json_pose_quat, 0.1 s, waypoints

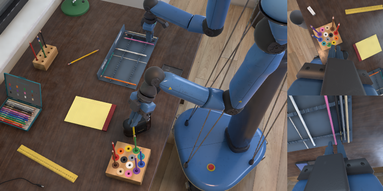R 332 -422 64, 3 -2 -100, -50 -87 0, 17. L 511 176 222, 43 25 -87, 51 -86 0, 6. Base. Camera 564 850 1357, -8 -57 -82, -98 18 -2
{"right": {"position": [0.332, -0.422, 0.064], "rotation": [0.005, 0.966, -0.257, 0.017], "gripper": 0.017}, "left": {"position": [0.511, 0.176, 0.222], "rotation": [0.068, -0.932, -0.254, -0.250], "gripper": 0.006}, "base": [0.000, 0.000, 0.000]}

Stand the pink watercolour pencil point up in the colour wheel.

{"right": {"position": [0.331, -0.422, 0.030], "rotation": [0.002, 0.967, -0.256, 0.018]}, "left": {"position": [0.541, 0.193, 0.211], "gripper": 0.000}, "base": [0.001, 0.000, 0.001]}
